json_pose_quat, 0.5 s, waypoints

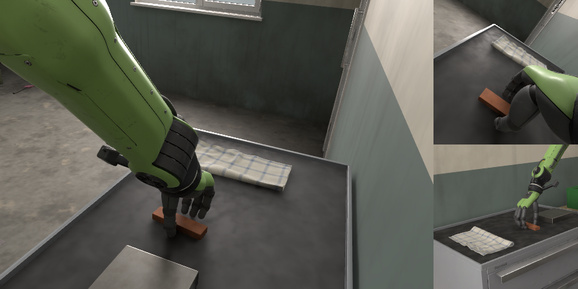R 369 -552 15, 1 7 -100, 100 -3 1, 45, tips 15 17 125, 21 77 125, 4 78 125, -13 78 122. Camera -32 -738 391, 85 28 -46, 35 -93 8
{"arm": {"position": [0.369, -0.552, 0.015], "rotation": [0.021, -0.716, -0.697, -0.029], "gripper": 0.045, "thumb": [0.015, 0.017, 0.125], "index": [0.021, 0.077, 0.125], "middle": [0.004, 0.078, 0.125], "ring": [-0.013, 0.078, 0.122]}}

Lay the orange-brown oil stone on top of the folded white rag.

{"arm": {"position": [0.368, -0.552, 0.015], "rotation": [0.022, -0.716, -0.697, -0.028], "gripper": 0.029, "thumb": [0.015, 0.025, 0.125], "index": [0.021, 0.067, 0.125], "middle": [0.004, 0.068, 0.125], "ring": [-0.013, 0.067, 0.122]}}
